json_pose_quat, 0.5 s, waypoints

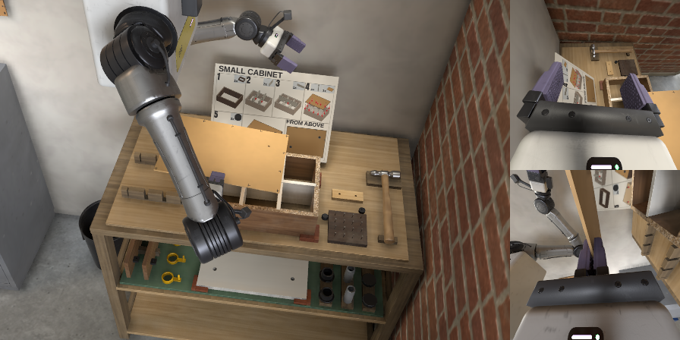R 178 -69 273, 3 100 -6, -5 -6 -100, 3. L 352 323 434, 89 -13 -44, -18 -98 -6, 94. Base. Camera 353 -1102 1416, -5 69 -73, 99 12 5
{"right": {"position": [0.178, -0.069, 0.273], "rotation": [0.686, -0.727, 0.030, 0.007], "gripper": 0.003}, "left": {"position": [0.352, 0.323, 0.434], "rotation": [0.021, 0.844, -0.092, 0.528], "gripper": 0.094}, "base": [0.000, 0.000, 0.000]}

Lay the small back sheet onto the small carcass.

{"right": {"position": [0.302, -0.054, 0.196], "rotation": [0.704, -0.710, -0.002, 0.005], "gripper": 0.000}, "left": {"position": [0.352, 0.324, 0.425]}}
